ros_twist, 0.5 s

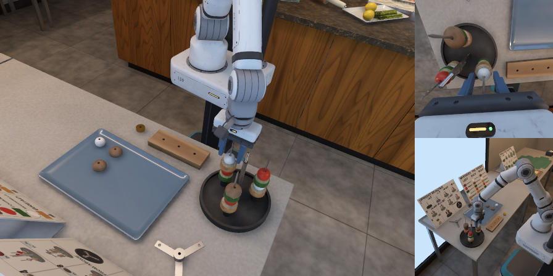R 433 336 142, 0 0 -100, 11 -99 0, 43. Base. Camera 931 534 708, -63 -35 -70, -57 82 10

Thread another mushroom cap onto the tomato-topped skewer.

twist: {linear: {x: 0.006, y: -0.013, z: 0.135}, angular: {x: 0.00, y: 0.00, z: 0.00}}
gripper: {position: 0.043}
cmd_vel: {linear: {x: 0.000, y: 0.000}, angular: {z: 0.000}}
